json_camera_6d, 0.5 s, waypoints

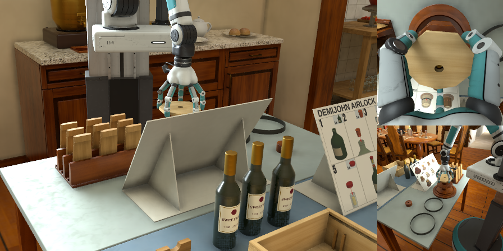R -26 -62 1484, -4 94 35, 96 13 -24, 138, tips 0 -78 148, 72 -24 147, 45 62 147, -46 62 147, -73 -25 147. Base. Camera 624, 4 -94 -35
{"arm": {"position": [-0.026, -0.062, 1.484], "rotation": [0.273, -0.326, 0.905, 0.961, 0.133, -0.242], "gripper": 0.138, "thumb": [0.000, -0.078, 0.148], "index": [0.072, -0.024, 0.147], "middle": [0.045, 0.062, 0.147], "ring": [-0.046, 0.062, 0.147], "little": [-0.073, -0.025, 0.147]}, "base": [0.000, 0.000, 0.000]}

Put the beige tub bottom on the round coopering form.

{"arm": {"position": [-0.027, -0.047, 1.489], "rotation": [0.281, -0.324, 0.903, 0.959, 0.130, -0.252], "gripper": 0.123, "thumb": [0.000, -0.074, 0.148], "index": [0.061, -0.020, 0.149], "middle": [0.039, 0.054, 0.148], "ring": [-0.040, 0.052, 0.148], "little": [-0.061, -0.019, 0.149]}, "base": [0.000, 0.000, 0.000]}
